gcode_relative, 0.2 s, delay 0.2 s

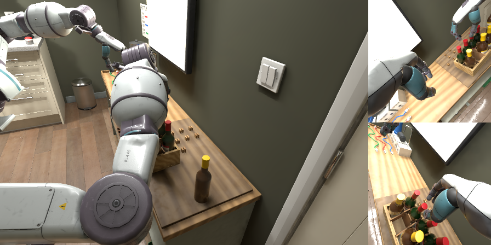R 667 262 999, 3 4 -100, 57 82 5, 34, tips 22 31 153, 30 85 155, 6 85 155. L 492 521 1066, 1 0 -100, -100 2 -1, 32, tips 21 -31 153, 30 -84 155, 6 -84 154. Base. Camera 636 -504 1397, 16 83 -54, 99 -17 4

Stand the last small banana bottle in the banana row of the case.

T1 G91 G1 X15.6 Y-38.4 Z9.6 A0.0 B-0.1 C-0.4 S34.5
T2 G91 G1 X0.0 Y0.0 Z0.0 A0.0 B0.0 C0.0 S32.6
